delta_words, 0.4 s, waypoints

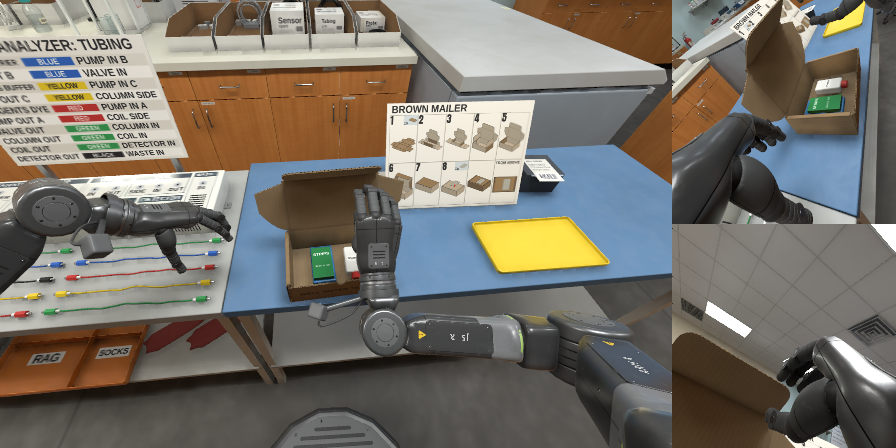R 45 359 375, -10 14 99, 5 -99 15, 34, tips 15 23 124, 20 71 125, 4 73 125, -13 71 122, -28 71 110. L -258 431 321, 18 98 -1, -71 12 -69, 87, tips 15 3 125, 21 -98 126, 4 -100 125, -12 -99 122, -28 -99 105. Base. Head -3 46. Camera 1397, 0 74 67, 100 0 0

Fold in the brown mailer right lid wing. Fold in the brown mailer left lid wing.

R right 60 near 10 tipnear 11 ccw 4 tipleft 3 open 21t500487500i500511501m500509500r500511500l500514500 L right 10 up 15 away 15 ccw 11 tipright 6 close 6t500499499i500505500m500507500r500505500l500503502 B500500500 E499500
